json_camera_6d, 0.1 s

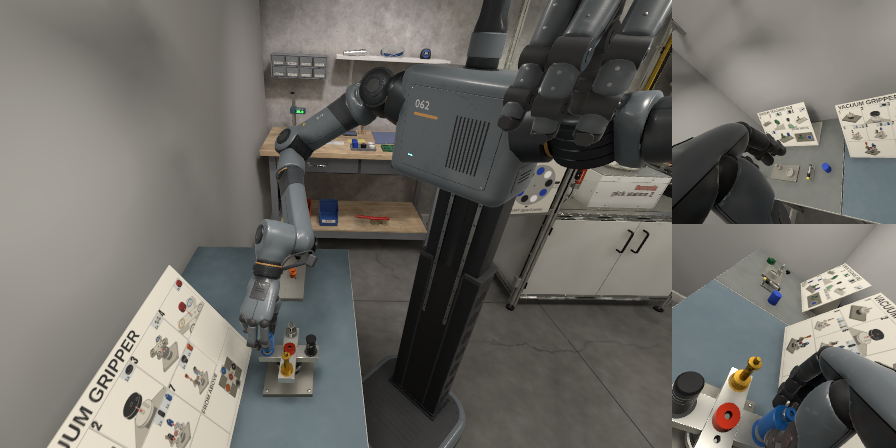R -152 249 703, -5 87 49, -23 47 -85, 20, tips 17 26 123, 25 63 124, 6 62 124, -14 42 56. L 176 -92 251, -4 86 51, 74 -31 59, 96, tips 17 13 122, 29 -106 123, 6 -107 125, -18 -107 121. Base. Camera 700, 4 -86 -51
{"right": {"position": [-0.152, 0.249, 0.703], "rotation": [0.972, 0.151, -0.178, -0.229, 0.467, -0.854], "gripper": 0.020, "thumb": [0.017, 0.026, 0.123], "index": [0.025, 0.063, 0.124], "middle": [0.006, 0.062, 0.124], "ring": [-0.014, 0.042, 0.056]}, "left": {"position": [0.176, -0.092, 0.251], "rotation": [-0.668, -0.406, 0.624, 0.743, -0.314, 0.591], "gripper": 0.096, "thumb": [0.017, 0.013, 0.122], "index": [0.029, -0.106, 0.123], "middle": [0.006, -0.107, 0.125], "ring": [-0.018, -0.107, 0.121]}, "base": [0.000, 0.000, 0.000]}

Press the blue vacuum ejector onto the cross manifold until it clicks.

{"right": {"position": [-0.153, 0.253, 0.706], "rotation": [0.972, 0.154, -0.176, -0.229, 0.461, -0.857], "gripper": 0.005, "thumb": [0.019, 0.043, 0.118], "index": [0.024, 0.054, 0.121], "middle": [0.006, 0.054, 0.120], "ring": [-0.013, 0.041, 0.057]}, "left": {"position": [0.176, -0.092, 0.251], "rotation": [-0.668, -0.406, 0.624, 0.743, -0.314, 0.591], "gripper": 0.096, "thumb": [0.017, 0.013, 0.122], "index": [0.029, -0.106, 0.123], "middle": [0.006, -0.107, 0.125], "ring": [-0.018, -0.107, 0.121]}, "base": [0.000, 0.000, 0.000]}
